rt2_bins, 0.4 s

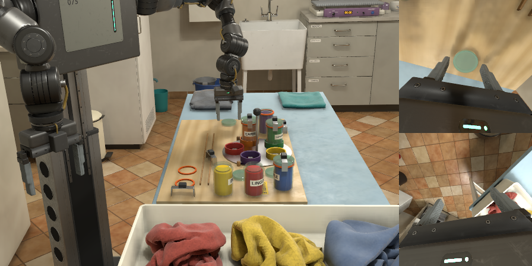R 499 -397 1067, 0 0 -100, 0 100 0, 110. L 222 528 891, 0 0 -100, -72 -70 0, 72. Base. Camera 1371 -865 1522, -64 68 -36, 74 68 -4

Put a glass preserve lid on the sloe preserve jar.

0 128 128 128 128 128 128 0 128 128 119 128 128 128 88 128 128 128
